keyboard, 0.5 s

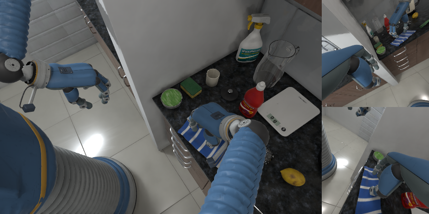R 96 793 300, 0 100 0, -46 0 89, 56, tips 26 34 198, 42 116 199, 11 116 200, -18 65 106. L -333 671 414, -1 100 0, -86 0 -52, 36, tips 26 -43 198, 42 -105 200, 11 -106 199, -18 -65 107. Camera 865, -9 87 48, 99 10 0

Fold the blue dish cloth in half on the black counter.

R> d6 f3 s2 q19 L> x1
